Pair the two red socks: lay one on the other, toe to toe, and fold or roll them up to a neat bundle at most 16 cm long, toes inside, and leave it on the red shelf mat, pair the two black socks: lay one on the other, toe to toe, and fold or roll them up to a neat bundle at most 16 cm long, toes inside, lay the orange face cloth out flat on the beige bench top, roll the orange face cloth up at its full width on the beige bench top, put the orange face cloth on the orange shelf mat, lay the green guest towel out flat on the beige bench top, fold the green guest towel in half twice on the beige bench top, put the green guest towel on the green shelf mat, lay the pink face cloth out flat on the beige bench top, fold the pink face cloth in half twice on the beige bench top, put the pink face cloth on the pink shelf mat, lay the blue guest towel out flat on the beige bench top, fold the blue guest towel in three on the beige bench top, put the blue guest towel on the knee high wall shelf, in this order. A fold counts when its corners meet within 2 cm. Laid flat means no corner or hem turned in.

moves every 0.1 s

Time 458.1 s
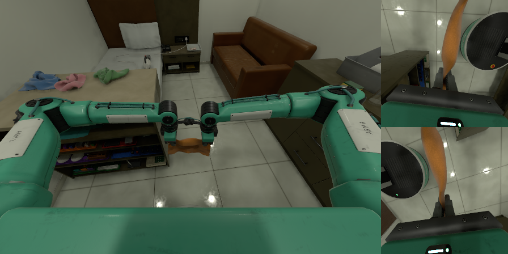C548 R515637340500600500501500600005e605560326 L476636340500600500499500400008e385568323 E500550

R500476499e499478500 L500476499e500477500
R500478499e499478500 L500478499e501478500
R500478499e499478500 L500478499e501478500
R500475500e500478500 L501475499e501477500
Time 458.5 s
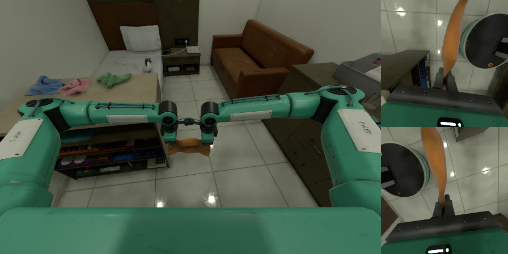C548 R515637339500600500501500600005e605561326 L476637340500600500499500400008e385570323 E500550

R500475499e500478500 L501475500e501477500
R501476499e499478500 L500476499e500478500
R500478499e499478500 L500478499e500478500
R500477499e499478500 L500477499e500478500
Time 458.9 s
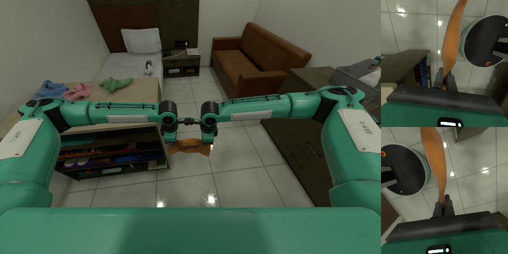C548 R516637340500600500501500600005e605560326 L476636340500600500499500400008e385568323 E500550

R500476499e499478500 L500476499e500478500
R500475499e500477500 L500475499e500477500
R500477499e499478500 L500477499e500477500
R500477499e499478500 L500477499e500478500
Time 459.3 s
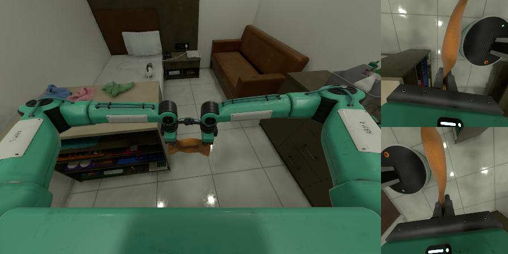C548 R515637340500600500501500600005e605561326 L476636340500600500499500400008e385569323 E500550

R500477499e499478500 L500476499e500478500
R500477499e499478500 L500477499e500478500
R500479499e499480500 L500479499e501479500
R500482499e499482500 L500483499e501481500
